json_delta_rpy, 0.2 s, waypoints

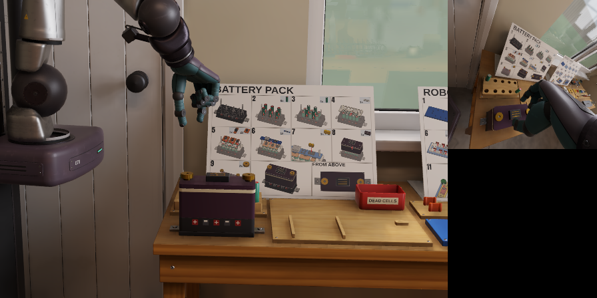R 396 -4 233, 0 0 -100, 41 91 0, 25, tips 15 19 124, 15 75 125, 6 44 75, -10 40 66, -21 39 60. Base. Camera 734 -1326 475, -20 96 -22, 98 20 1

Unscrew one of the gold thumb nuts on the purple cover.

{"arm": {"position": {"x": -0.5, "y": -0.4, "z": -2.1}, "grip": 0.27, "thumb": {"thumb_x": -0.1, "thumb_y": -0.2, "thumb_z": 0.0}, "index": {"index_x": -0.1, "index_y": 0.2, "index_z": 0.0}, "middle": {"middle_x": -0.1, "middle_y": 0.1, "middle_z": -0.6}, "ring": {"ring_x": 0.0, "ring_y": -0.1, "ring_z": -0.1}, "little": {"little_x": 0.3, "little_y": 0.5, "little_z": -0.4}}}
